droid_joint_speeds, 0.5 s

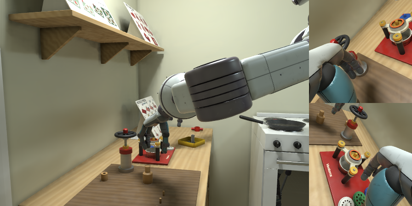R joints 90 61 -87 96 95 -45 -23, 718 -280 160, 0 0 -100, 61 79 0, 45, tips 21 13 153, 22 103 155, 9 54 92. L joints 86 50 -87 115 42 -61 58, 670 111 144, 0 0 -100, -95 31 0, 76, tips 22 -10 153, 34 -107 155, 9 -106 154. Torso joints 525. Base. Camera 281 1089 457, 37 -92 -12, -93 -37 -1

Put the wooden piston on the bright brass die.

[0.00, 0.00, 0.00, 0.00, 0.00, 0.00, 0.00, 0.62, 0.000, 0.000, 0.000, 0.000, 0.000, 0.000, 0.000, 0.000, 0.000, -0.08, 0.14, 0.04, -0.04, -0.04, 0.06, 0.04, 0.58, 0.000, -0.024, 0.000, 0.000, 0.015, 0.000, 0.000, 0.023, 0.000, 0.000, 0.000, 0.000, 0.000]
